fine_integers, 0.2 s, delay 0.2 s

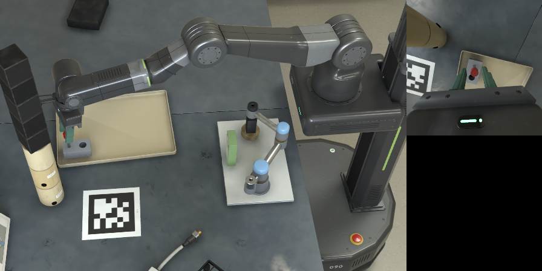R 868 104 855, 16 7 -98, 37 -93 0, 36. Base. Camera 616 1306 2353, -7 -61 -79, -99 10 1
86831,10371,85482,-30372,-5882,-2682,3597,0,0,0

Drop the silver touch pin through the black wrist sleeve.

86839,10310,85503,-30370,-5876,-2690,0,9,8,0
